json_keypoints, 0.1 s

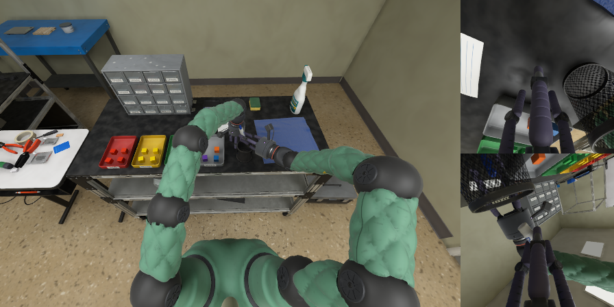R 569 -76 174, 66 74 -16, -75 63 -20, 25. L 660 -50 27, 0 0 -100, -58 -82 0, 50. Camera 48 -4 790, 57 -1 -82, -3 -100 0
{"right": {"points": [490.2, -164.8, 192.9, 586.0, -90.5, 178.8, 552.4, -62.3, 169.8]}, "left": {"points": [659.9, -49.8, 146.5, 639.6, -78.6, 26.6, 680.0, -21.2, 26.5]}}

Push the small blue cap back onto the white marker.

{"right": {"points": [490.1, -164.8, 193.0, 576.6, -82.7, 176.4, 561.6, -70.2, 172.4]}, "left": {"points": [660.2, -50.0, 141.0, 639.8, -78.7, 21.1, 680.1, -21.4, 21.0]}}
